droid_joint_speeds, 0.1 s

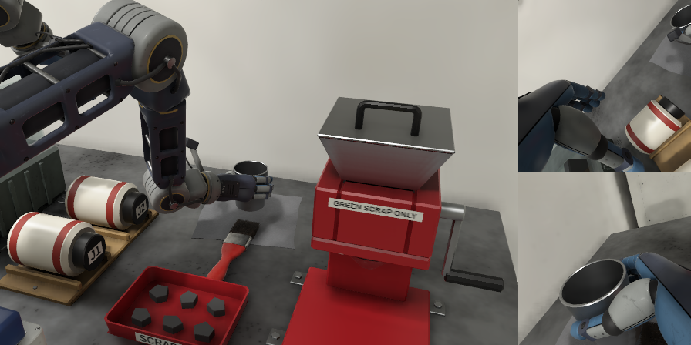R joints 21 68 17 99 29 -69 56, 838 -306 104, 94 0 -34, 0 -100 0, 65, tips 13 0 105, 18 78 106, 3 77 105, -11 77 102. L joints -29 12 -3 121 -50 20 70, 637 -40 311, 0 0 -100, -100 0 0, 81, tips 13 10 103, 18 -89 104, 3 -89 105, -11 -90 102. Torso joints 665. Camera -31 -596 580, 85 27 -45, 30 -95 1

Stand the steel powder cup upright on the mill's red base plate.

[0.01, -0.03, 0.00, 0.03, 0.00, 0.00, 0.00, 0.38, 0.000, 0.000, 0.000, 0.000, 0.000, 0.000, 0.000, 0.000, 0.000, 0.000, 0.000, 0.000, 0.00, 0.00, 0.00, 0.00, 0.00, 0.00, 0.00, 0.00, 0.000, 0.000, 0.000, 0.000, 0.000, 0.000, 0.000, 0.000, 0.000, 0.000, 0.000, 0.000, 0.000]
